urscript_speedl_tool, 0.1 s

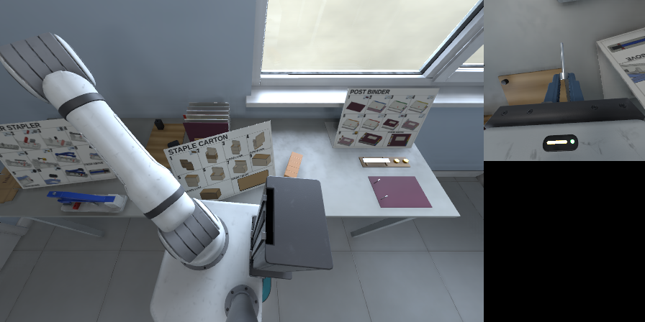R -521 682 454, -1 99 -17, -100 0 5, 14. Base. Head -85 58. Camera 793, 0 85 53, 100 0 0

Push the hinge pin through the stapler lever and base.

speedl(in_tool([0.091, 0.020, 0.058, 0.01, 0.56, -0.03]), a=5)
rq_move(255)
set_base([0.000, 0.000, 0.00])
set_head([0.00, 0.00])
